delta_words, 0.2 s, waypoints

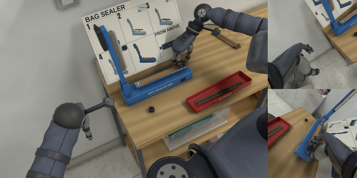R 130 719 778, 0 100 0, -87 0 -49, 19, tips 16 30 124, 23 64 125, 7 64 125, -10 42 58, -21 41 53. L -237 626 412, 0 100 0, 41 0 -91, 70, tips 15 -5 124, 24 -89 125, 7 -89 125, -10 -40 66, -21 -39 60. Base. Camera 810, -9 74 66, 99 12 0

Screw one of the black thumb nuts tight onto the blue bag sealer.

R right 1 down 1 cw 16 close 15t501507498i499495499m500497499r499501499l500500499 L right 0 tipaway 0 open 1t500500500i500501500m500501500r500500500l500500499 B500500500
